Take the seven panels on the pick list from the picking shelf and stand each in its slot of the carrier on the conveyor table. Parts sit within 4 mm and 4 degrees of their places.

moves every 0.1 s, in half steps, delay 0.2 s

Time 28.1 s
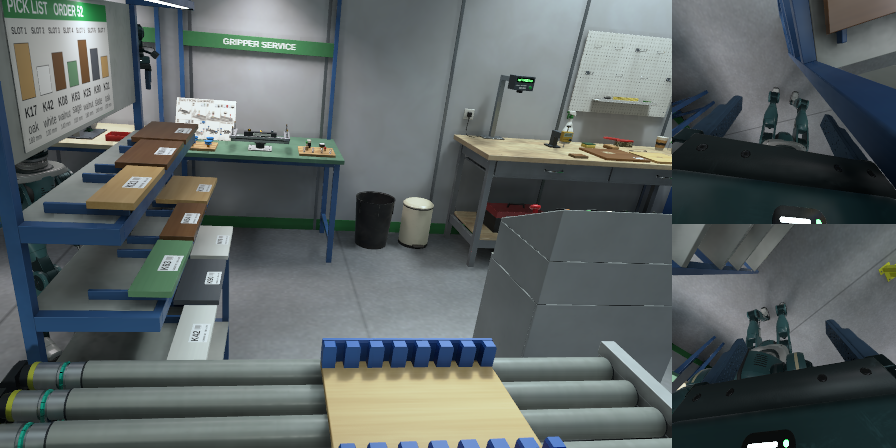C522 R246548680500600501462500408110e181529674 L304571749500600500463500407110e264536809

hold
B499501503
B497505511
B495510522
B492515532
B489519543
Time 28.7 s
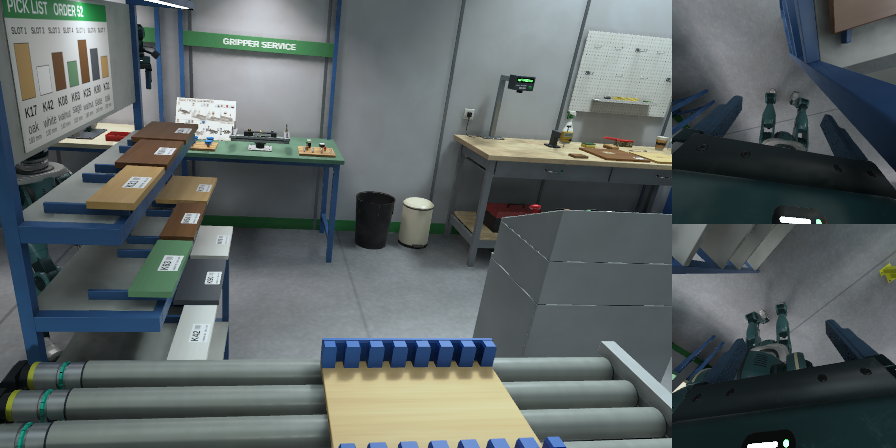C522 R248548683500600501464501407110e183529676 L304571755500600500465500406110e262536813

B486523553
B483527561
B481530567
B479533574
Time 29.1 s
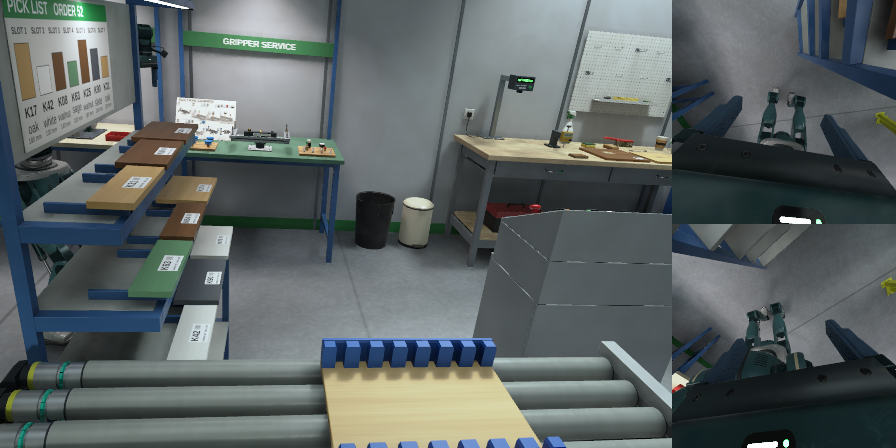C522 R258548704499600501478501402110e194529687 L303571783500600500479500402110e253536834

B478534580
B477535583
B477535583
B477536582
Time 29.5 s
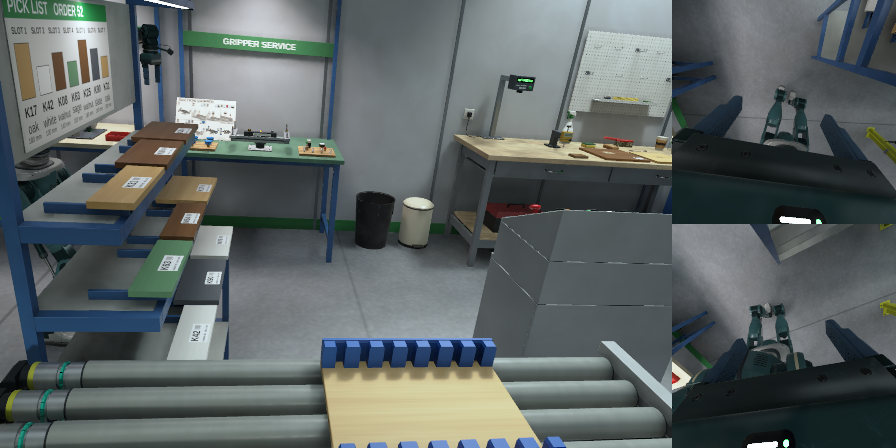C522 R266548738499600500501500400110e208529707 L292571825500600500502500400110e231536864

B478535582
B478534579
B480532573
B482530567
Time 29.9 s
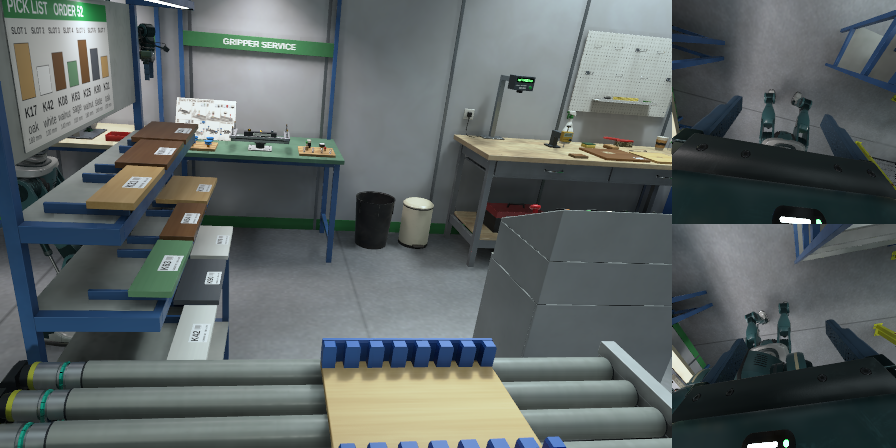C522 R266548775499600500524500403110e217529731 L271571866500600499525499403110e203536889

B484526561
B486522552
B488519543
B492514532
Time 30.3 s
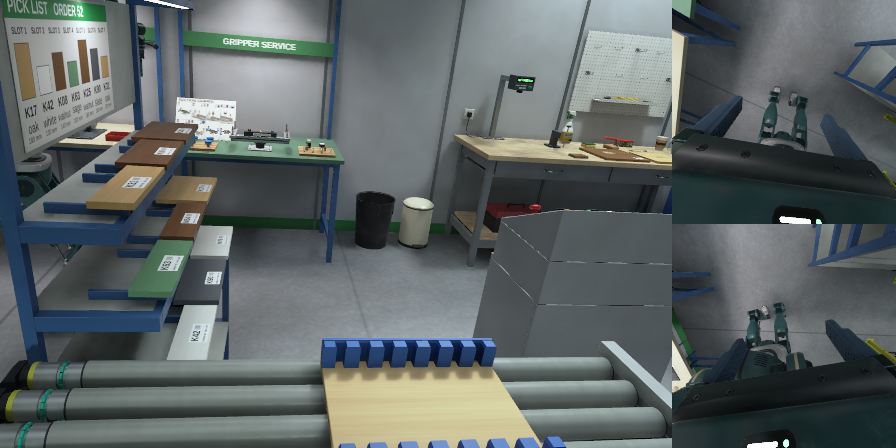C522 R260548802499600500541500409110e220529750 L249571892500600499542500409110e178536903

B495509521
B498504510
B501501502
B504500498
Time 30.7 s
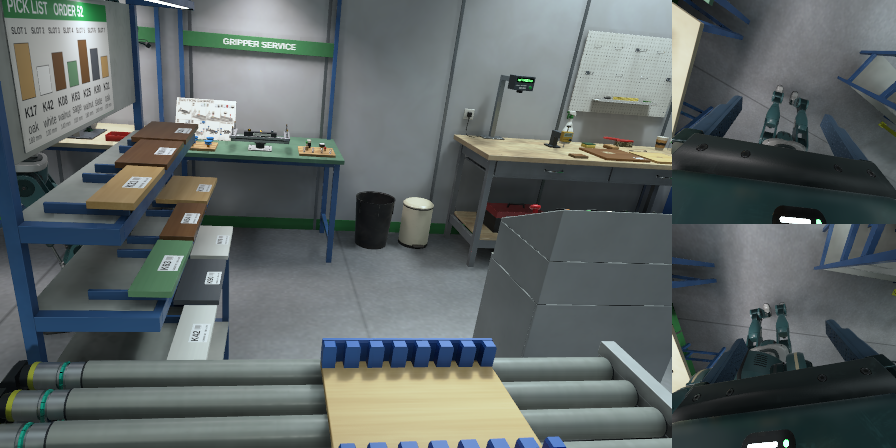C522 R256548812499600500547500412110e220529757 L239571901500600500548500412110e168536907

B508500496
B511501495
B515501494
B519501492
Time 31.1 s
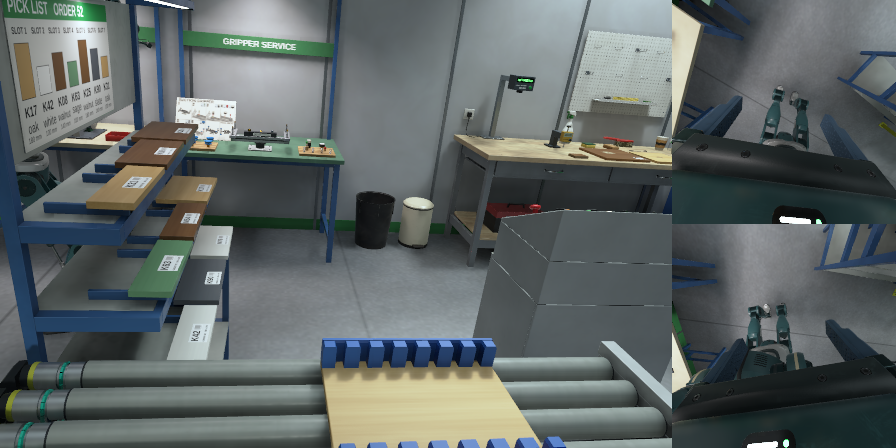C522 R259548812499600500546500411110e222529758 L242571901500600500547500412110e171536908

B522501490
B525501489
B529501488
B533501486
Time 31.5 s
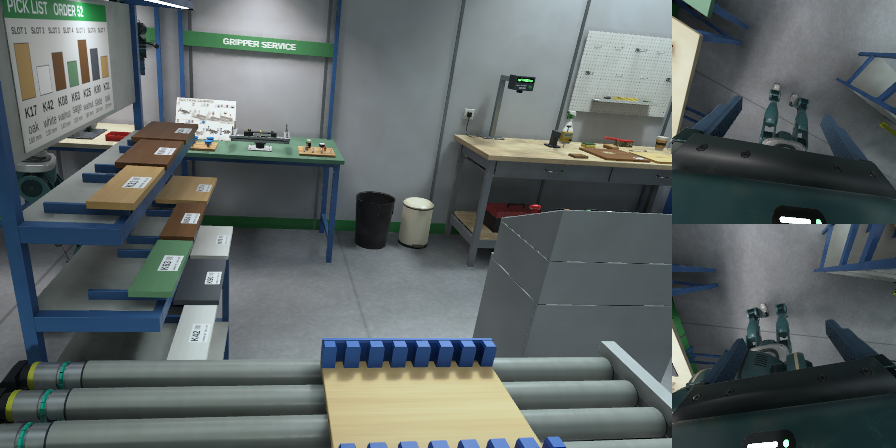C522 R266548814499600500544500410110e227529761 L252571903500600500545500411110e181536912

B535501484
B539501483
B542501482
B545501480
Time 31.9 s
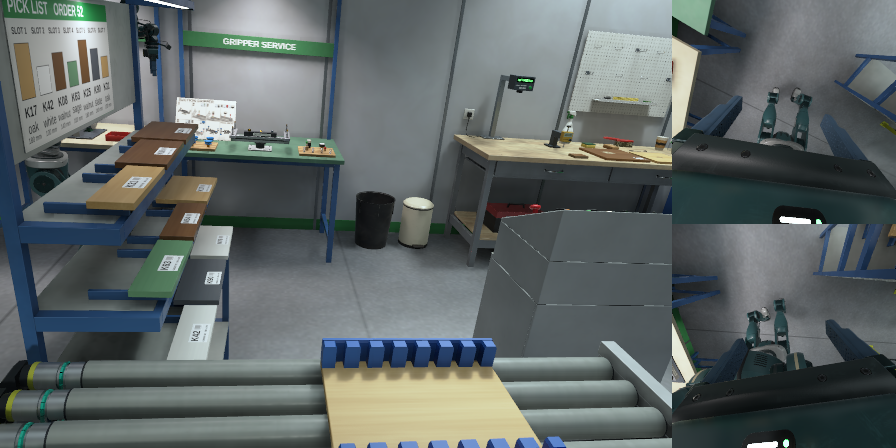C522 R278548816499600500540500408110e237529765 L269571906500600500541500409110e198536918

B547501479
B551501478
B554501476
B556501475
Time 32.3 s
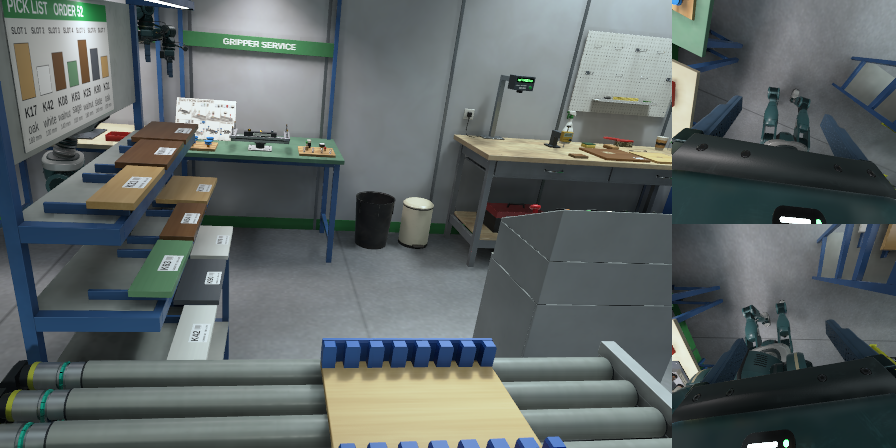C522 R295548818500600500534500406110e251529769 L291571908500600500535500406110e221536925

B559501474
B561501474
B563501473
B565501472
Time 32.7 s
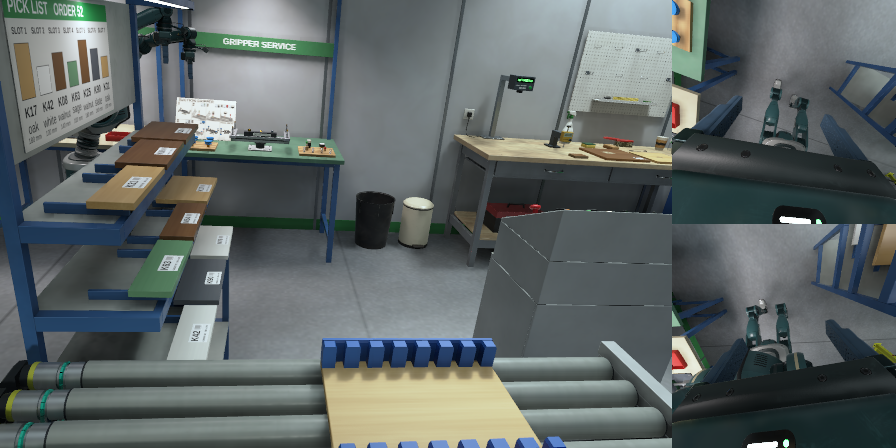C522 R316548819500600500527500404110e269529774 L319571910500600500528500404110e250536931

B567501470
B569501469
B571501469
B573501468
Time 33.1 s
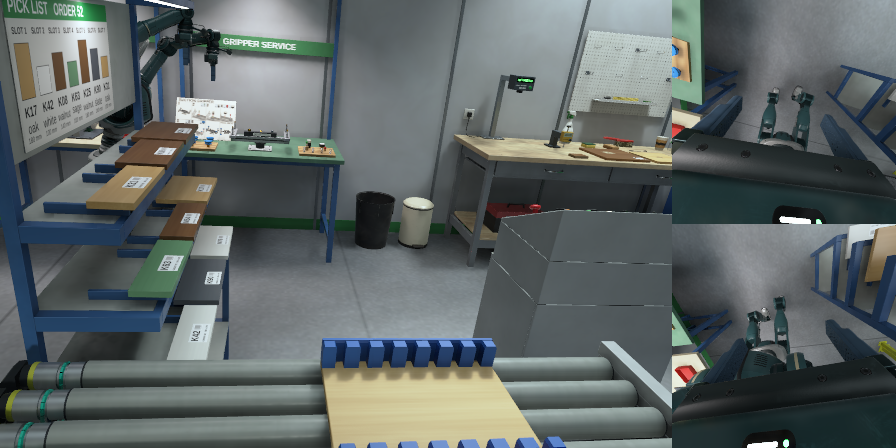C522 R340548818499600500519500402110e289529777 L350571908500600500520500402110e284536935

B576500467
B576500467
B577501467
B578501466
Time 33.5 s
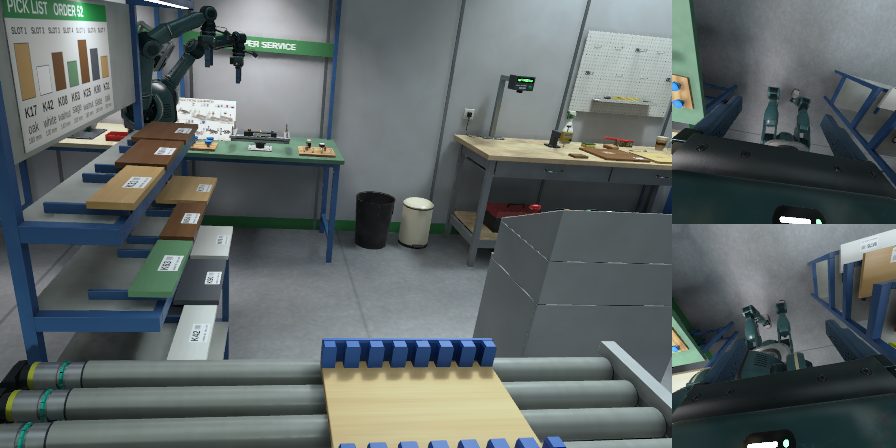C522 R367548815499600500510500400110e312529779 L385571904500600500511500401110e321536937

B578501466
B580501465
B580501465
B580500465
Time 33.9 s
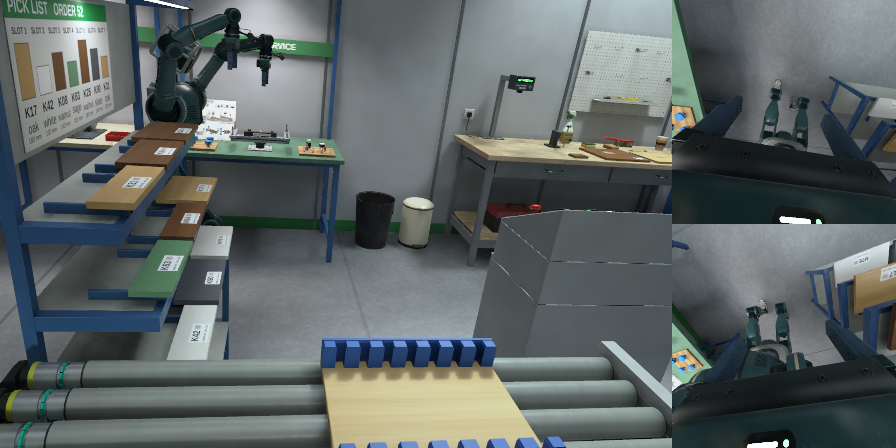C522 R394548809500600500500500400110e336529779 L421571896500600500501500400110e361536935

B580500465
B581500464
B581501464
B580501465
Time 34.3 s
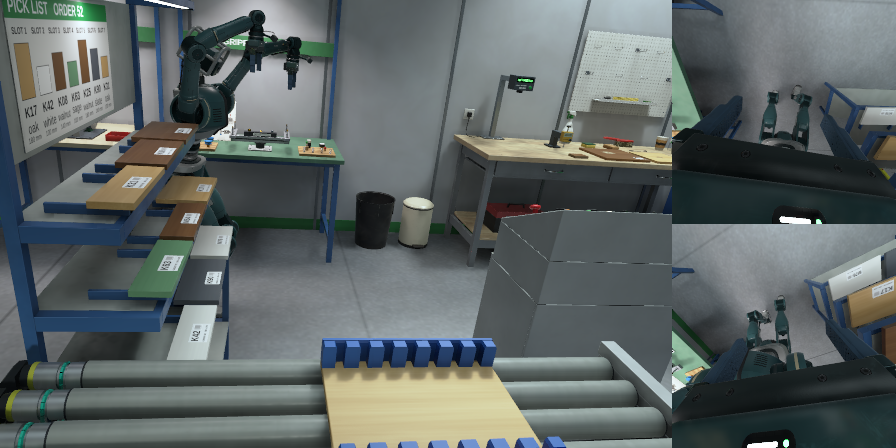C522 R421548800500600501489500401110e360529775 L457571883500600500491500400110e402536928

B579501466
B578501466
B578501466
B577501466
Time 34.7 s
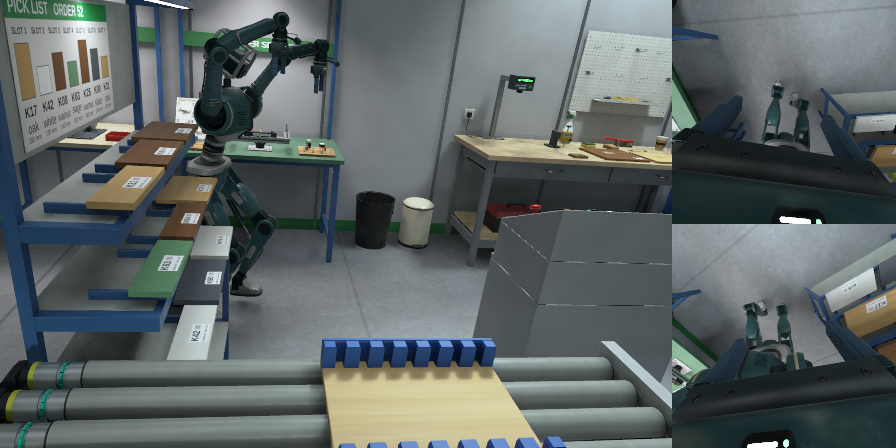C522 R447548789500600501480500402110e384529770 L491571868500600500481500402110e441536918

B575500467
B574500467
B574501468
B572501469
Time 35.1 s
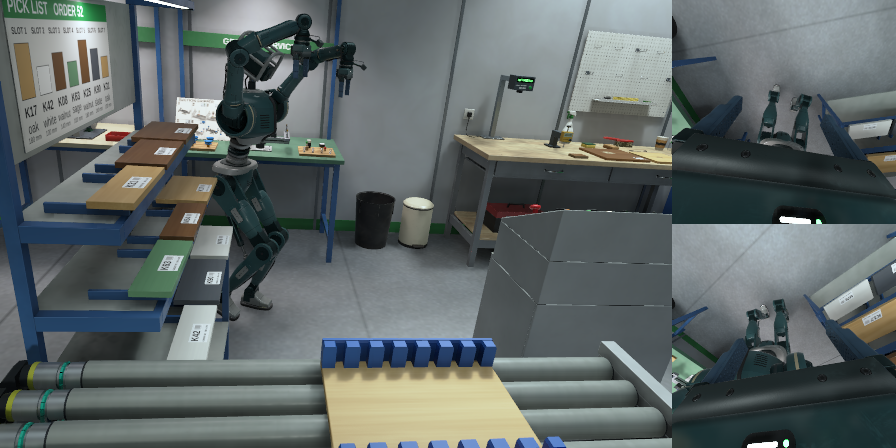C522 R471548775500600501470500405110e407529763 L522571849500600500471500404110e477536905

B570501470
B567501470
B566501471
B564501472
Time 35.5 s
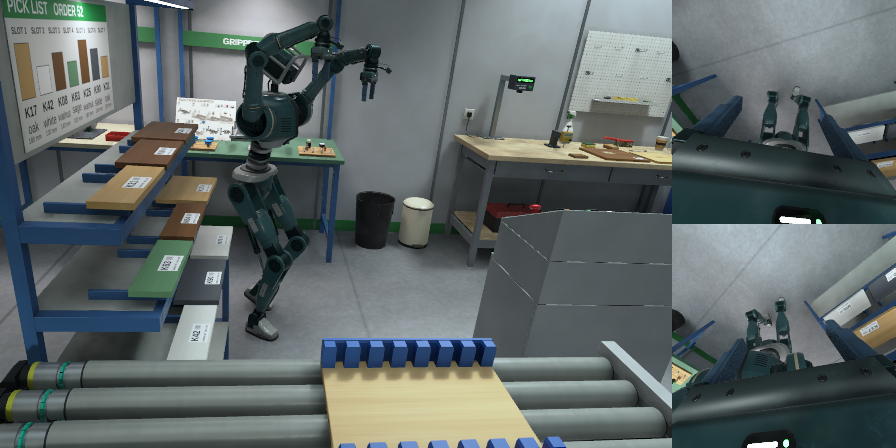C522 R492548760500600501462500408110e427529754 L550571830500600500463500407110e509536889

B562501473
B559501474
B556501475
B553501477
